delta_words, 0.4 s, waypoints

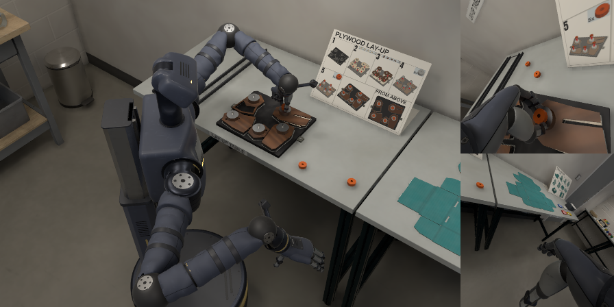R 141 1196 719, 0 100 0, 100 0 8, 96, tips 15 -12 123, 21 106 124, 4 106 125, -13 107 122, -28 104 102. L 171 1287 1508, 0 100 0, 12 0 -99, 24, tips 15 -25 124, 24 -65 125, 7 -63 125, -10 -40 63, -21 -39 57. Base. Camera 1351, -3 72 69, 100 4 0

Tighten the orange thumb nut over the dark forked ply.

R up 1 tipaway 0t500500500i500500500r500500500 L right 2 cw 50 close 15t503472491i498515495m499513495r500500495l500500497 B500500500
